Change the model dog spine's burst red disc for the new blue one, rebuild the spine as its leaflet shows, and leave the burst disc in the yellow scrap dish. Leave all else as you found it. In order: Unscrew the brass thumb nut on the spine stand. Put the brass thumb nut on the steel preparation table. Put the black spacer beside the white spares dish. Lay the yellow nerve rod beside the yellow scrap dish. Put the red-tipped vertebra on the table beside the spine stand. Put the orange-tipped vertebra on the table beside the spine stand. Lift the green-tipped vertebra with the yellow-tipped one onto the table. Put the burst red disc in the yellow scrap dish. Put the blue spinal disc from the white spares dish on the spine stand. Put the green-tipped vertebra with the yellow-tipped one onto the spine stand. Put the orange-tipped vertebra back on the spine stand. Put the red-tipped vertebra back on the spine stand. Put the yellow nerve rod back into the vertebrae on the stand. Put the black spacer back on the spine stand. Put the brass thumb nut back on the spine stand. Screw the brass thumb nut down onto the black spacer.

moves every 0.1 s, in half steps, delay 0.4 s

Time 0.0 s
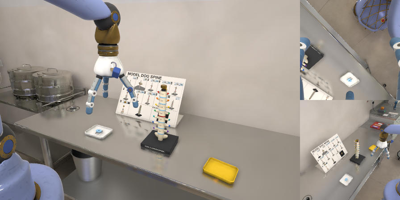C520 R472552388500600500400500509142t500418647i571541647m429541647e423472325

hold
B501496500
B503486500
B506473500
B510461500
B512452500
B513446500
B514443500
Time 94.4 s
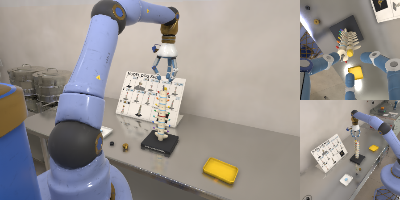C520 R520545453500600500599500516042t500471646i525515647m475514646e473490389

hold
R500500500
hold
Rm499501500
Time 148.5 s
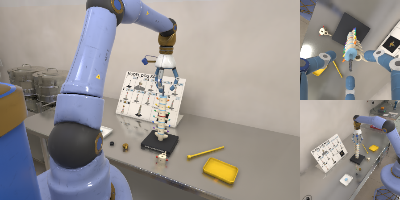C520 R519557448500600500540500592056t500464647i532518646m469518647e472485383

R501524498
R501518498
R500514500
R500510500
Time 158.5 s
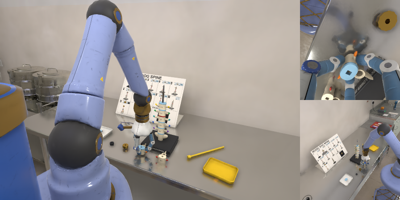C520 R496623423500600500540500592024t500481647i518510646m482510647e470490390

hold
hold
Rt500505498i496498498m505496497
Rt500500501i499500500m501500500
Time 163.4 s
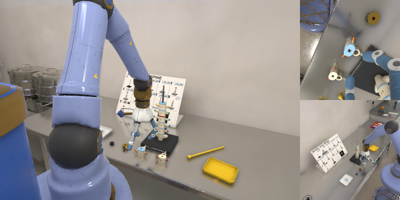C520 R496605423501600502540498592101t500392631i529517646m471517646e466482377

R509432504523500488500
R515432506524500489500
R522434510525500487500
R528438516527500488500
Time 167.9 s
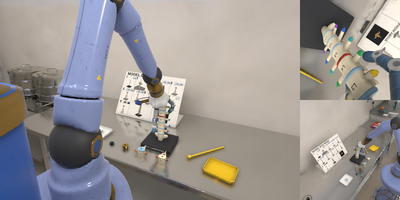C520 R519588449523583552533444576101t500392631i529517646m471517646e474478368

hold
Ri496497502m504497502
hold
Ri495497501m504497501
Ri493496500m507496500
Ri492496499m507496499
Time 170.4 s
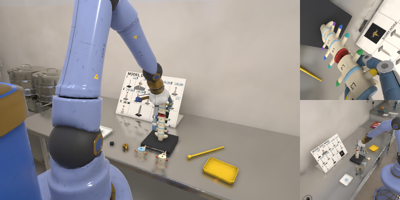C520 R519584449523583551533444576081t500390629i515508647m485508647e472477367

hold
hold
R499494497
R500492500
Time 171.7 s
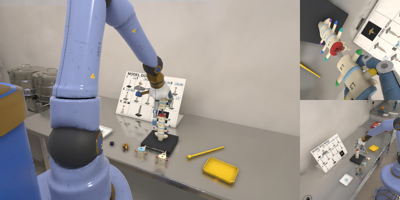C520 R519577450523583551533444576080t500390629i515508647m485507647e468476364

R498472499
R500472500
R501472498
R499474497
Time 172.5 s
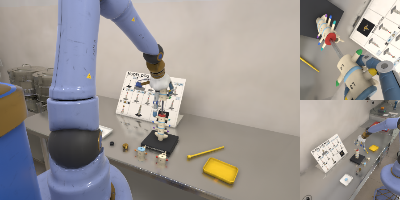C520 R519567450523583552533444576080t500390629i515508647m485508647e466474359

R501476498
R499474497
R498474499
R500478500
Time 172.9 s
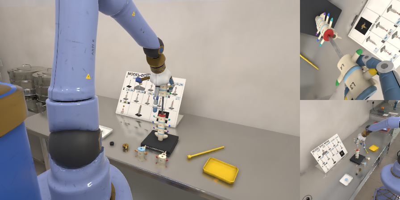C520 R519562449523583551533444576080t500390629i515508647m485508647e466474356

R501482498
R501484498
R500486500
R500488500
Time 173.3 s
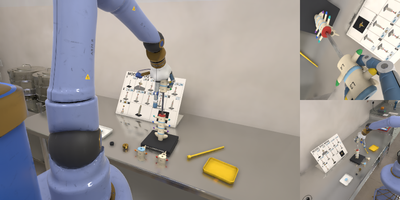C520 R519557449523583551533444576080t500390629i515508647m485508647e466473353

R498490499
hold
hold
hold
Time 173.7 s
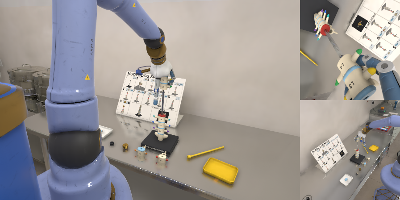C520 R519554449523583551533444576080t500390629i515508647m485507647e466473352

Rt500501501i499501499m500502499
R502498501i499502498m499503498
Rm500504498
Ri498502498
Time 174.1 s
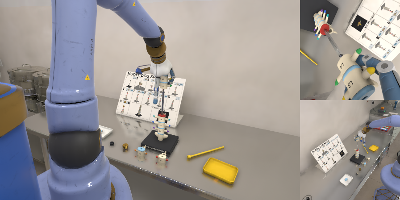C520 R519553449523583552533444576080t500390629i515508647m485507647e466473352

R500500500i498501499m502502500
Ri497500500m503499501
Ri493495501m508494501
Ri493494501m507493501
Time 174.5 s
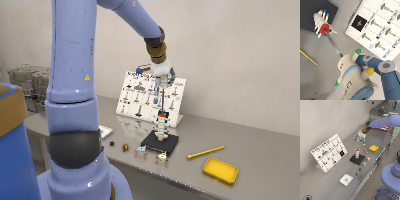C520 R519553449523583551533444576082t500391630i515509646m484510645e466473352

Ri492494500m507493500
Ri490495499m511494498
Ri486495496m516495495
Ri483497492m520497491
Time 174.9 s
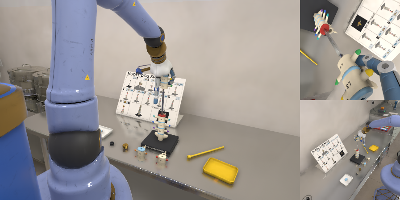C520 R519553449523583552533444576080t500391630i515508648m485508648e466473352

hold
hold
Ri496503497m503503497
Ri496506497m502507497
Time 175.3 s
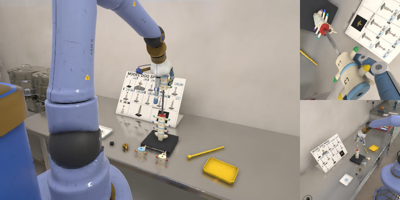C520 R519553450523583552533444576077t500391630i514504650m486504650e466473352

Ri494508496m503508497
Ri491506495m508505495
Ri487501494m513500494
Ri484496494m516497494
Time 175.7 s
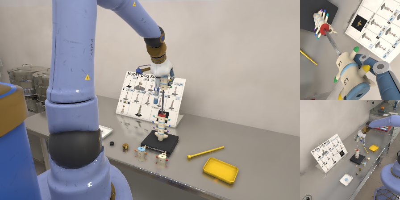C520 R519554450523583551533444576078t500391630i515506649m485506649e466473352

R502498501497500501500
R502500501494500504500
R502500501489500506500i495494499
R499500502486500507500i492491497
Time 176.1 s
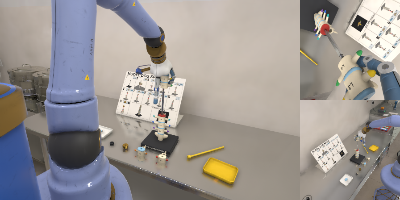C520 R519553449523583551533444576081t500391630i513510647m485511647e466473352

R499500502483500508500i489490496
R499502502481500509500i484493494
R501502503479500508500i480496491
R502502501479500508500i479499490
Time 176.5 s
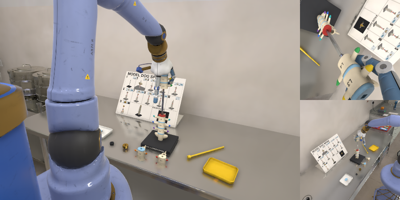C520 R519553449520586547535449579079t500391630i516507649m488510647e466473354

R502502501478500510500e497518551
R502502501478500510500
R501500503479500508500
R502498501479500508500
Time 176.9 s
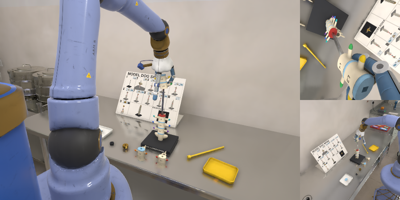C520 R519554450515593535537462585077t500391630i514504649m490510646e466475362

R502498501479500508500
R504498502478500510500
R502496501481500509500
R502498501483500508500i496499497
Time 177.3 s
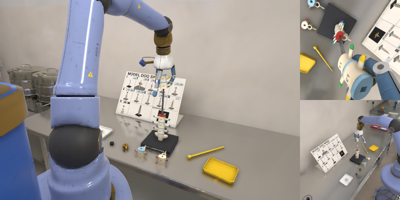C520 R519554450509598520539478589077t500391630i514506649m489511647e466479372

R503498499489500506500i494498496
R503500499492500503500i493498495
R500500500495500502500i488498494
Ri485498493
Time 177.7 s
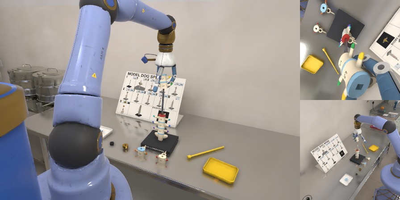C520 R519553450502600504540495591078t500391630i514507649m489511647e469485383

hold
hold
R498498499502500501500
R500498500504502502500
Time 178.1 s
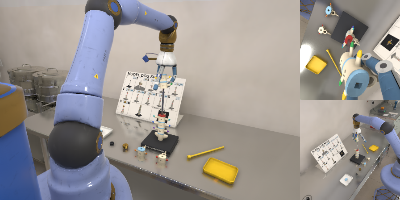C520 R519553450500600500540500591079t500391630i516507648m491512646e470487386

R501500498506506501500
R501500498508508501500
R501500498510508502500
R502500496512508503500
R502500496512510503500
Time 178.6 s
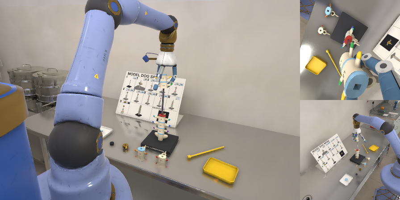C520 R519553450499600501541499591078t500391630i516507648m491511646e470487385

R502498496512510503500
R502498496512510503500
R502500496512510503500
R502500496512510503500
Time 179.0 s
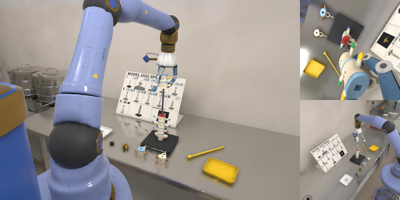C520 R520554450498600508546493588078t500391630i516507648m491511646e470484382

R502500496512510503500
R502500496513510501500
R501500498510508502500
R500500500506506501500
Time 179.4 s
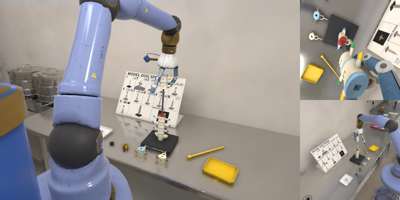C520 R520554449497599517553487584078t500391630i516507648m491510646e470482378

R500500500504504502500
hold
hold
hold
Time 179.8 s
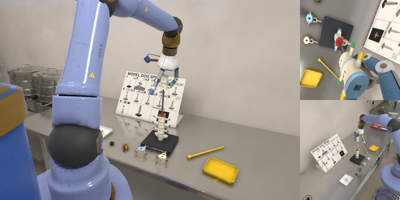C520 R520554449497597525559481579078t500391630i516507648m491510646e469480374

R500500500501498498500
R500502500502498496500
R500502500502498496500
R502502501502498496500
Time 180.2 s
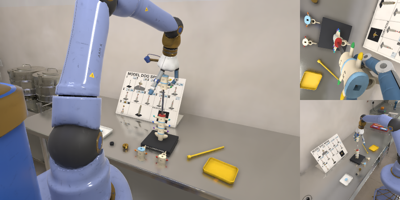C520 R520554449497596527560481577078t500391630i516507648m491510646e469479373

R502502501500498496500
R500502500500498496500
R500504500
R500506500
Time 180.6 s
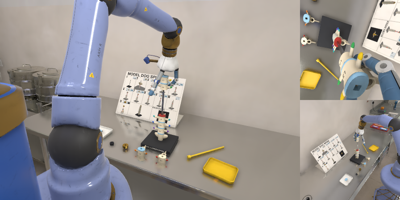C520 R520554449498596528559479578078t500391630i516507648m491510646e469479372

R500508500
R500510500
R500510500
R500508500
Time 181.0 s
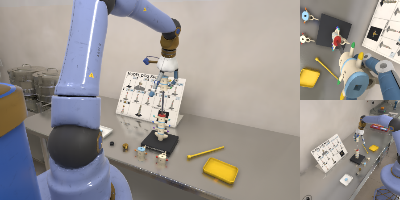C520 R520555449500596528557477579078t500391630i516507648m491510646e469479372

R500506500
R500506500
R500506500
R500506500
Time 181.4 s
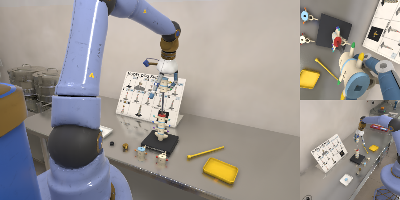C520 R520557449500596528557477579078t500391630i516506648m491510646e469479372

hold
hold
hold
R502500501
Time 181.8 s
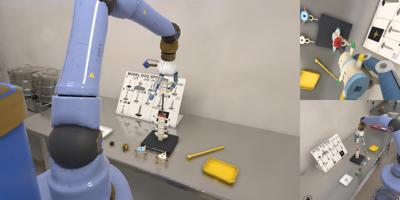C520 R520559449500596528557477579077t500391630i516506648m490510646e469479373

R500504500
R500508500
R500512500
R500512500
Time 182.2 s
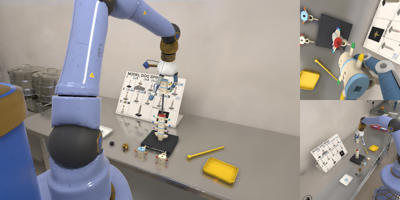C520 R520559449500596528557477579077t500391630i516506648m490510646e469479373

R500514500
R500516500
R500518500
R502516501
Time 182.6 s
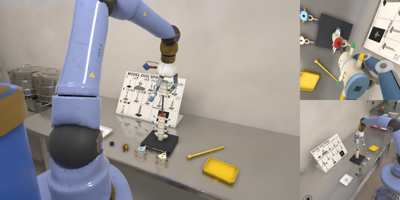C520 R520561449500596528557477579077t500391630i516506648m491510646e469480373

R502516501
R502516501
R502516501
R503514499
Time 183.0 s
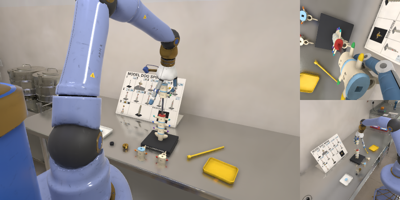C520 R520564449500596528557477579077t500391630i516506648m491510646e469480374

R501512498
R500508500
R500506500
hold
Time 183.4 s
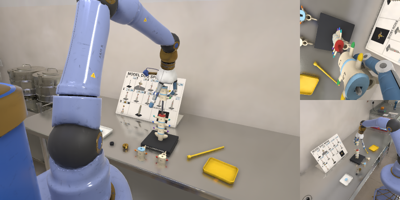C520 R520568449500596528557477579077t500391630i516506648m491509645e469481375

hold
hold
Rt500499500i491500497m506499498
hold
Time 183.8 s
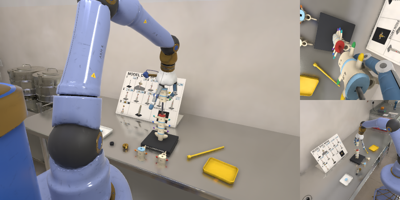C520 R520569449500596528557477579077t500391630i516506648m491509645e469481376

Rt500499499
hold
hold
R500500500497498501500t500499499i493500497m505499498
R499498502496496500500
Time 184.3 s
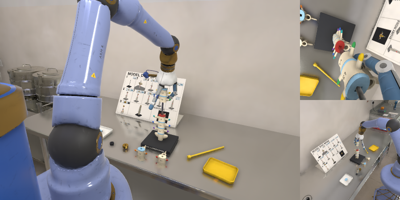C520 R520569449500596528557477579078t500390630i516506648m491509646e469481376

R499498502494494499500
R499498502492494499500
R499500502489494500500
R498498504487492499500
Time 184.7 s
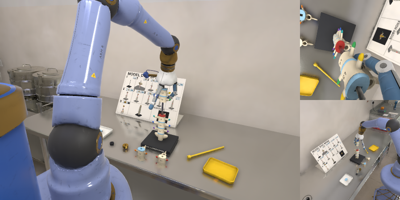C520 R520569449500596527557478580079t500389629i516506648m491509646e470481376

R499498502487492499500
R497498501489492500500
R497498501489492500500
R497498503490492498500e493514521
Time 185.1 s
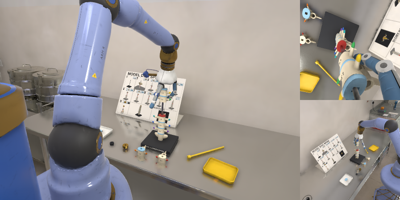C520 R520569449499598520553483583079t500389628i516506648m490509646e470482379

R497500503490492498500
R497500503489492500500
R499500502489494500500m506498498
R497500501489494500500
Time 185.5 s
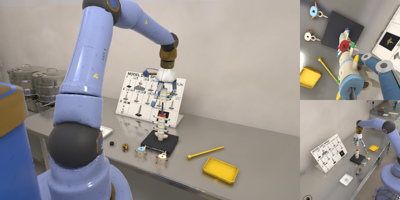C520 R520569449499599512548490587079t500389628i516506648m490510646e470485382

R497498503492494499500
R497500501494496499500
R497498501496496500500m507498497
hold
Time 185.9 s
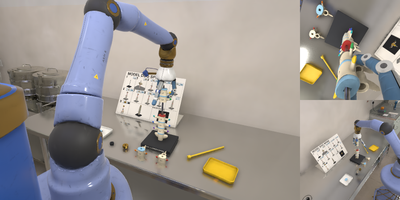C520 R520569450500600505543496590079t500389628i515506647m489510647e469487386

hold
R498500499t500501501
hold
Ri494499498
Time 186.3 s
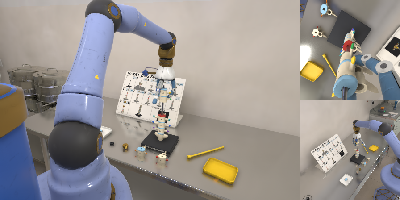C520 R519569450500600500540500592079t500389628i515507647m488510647e469489388

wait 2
Rt500520514
Rt500519513
Rt500521513i493499497
Rt500522510
Rt500523509
Rt500523507
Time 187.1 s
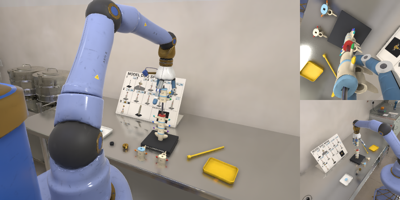C520 R519569450500600500540500592076t500394633i514507647m488510647e469489389

Rt500524505
Rt500524503
Rt500521501
hold
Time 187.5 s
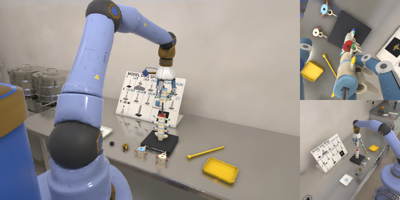C520 R519569450500600500540500592053t500428651i514507647m488510647e469489389

hold
hold
hold
hold
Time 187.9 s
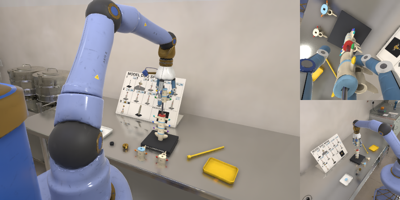C520 R519569450500600500540500592036t500454655i514507647m488510647e469489389

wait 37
Rt500510497
hold
Rt500509497
Rt500508496
Rt500508496
Rt500507496
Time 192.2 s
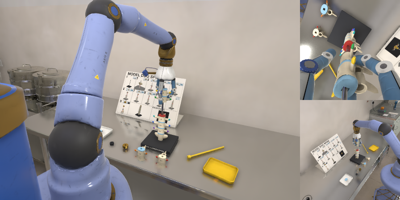C520 R519569450500600500540500592028t500466653i514507647m488510647e469489388

hold
Rt500506498
Rt500509497
Rt500512495
Rt500514494
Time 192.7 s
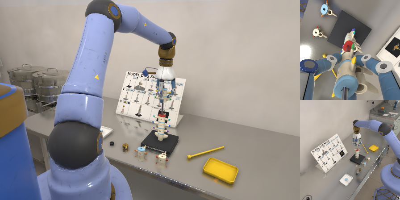C520 R519569450500600500540500592022t500476648i514507647m488511647e469489388

Rt500515493
Rt500516492
R501500503
R502498501
R502496501
R502492501
R502486501
R501480503
R503476503
R503474503
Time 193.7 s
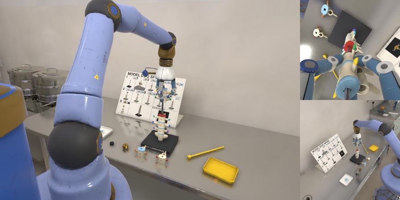C520 R519569449500600500540500592021t500479646i514509647m489512647e469489388

R504472502
R504470502
R504470502
R504472502
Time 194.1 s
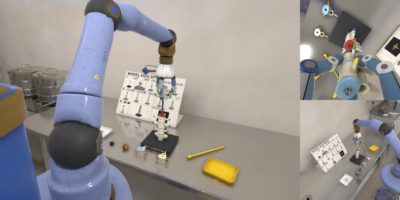C520 R519566449500600500540500592021t500479646i514509647m489513647e469488387

R504472502
R504472502
R502472501
R501474503t500498502
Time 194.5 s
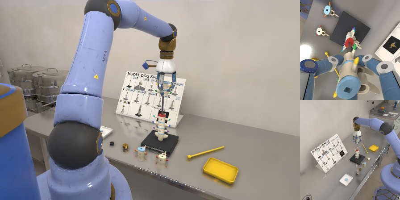C520 R519560449500600500540500592021t500479646i514509647m489513647e470488386

R501478503t500497503
R502482501t500497503
R503486499t500501501
R501488498t500504499i493499497m507498497
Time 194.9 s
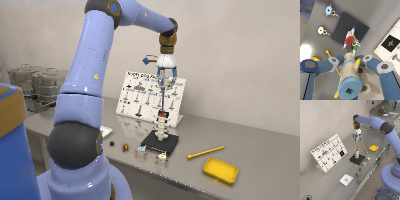C520 R519555449500600500540500592021t500480645i515510647m489514647e470487386

Rt500507496
hold
hold
Rt500501499
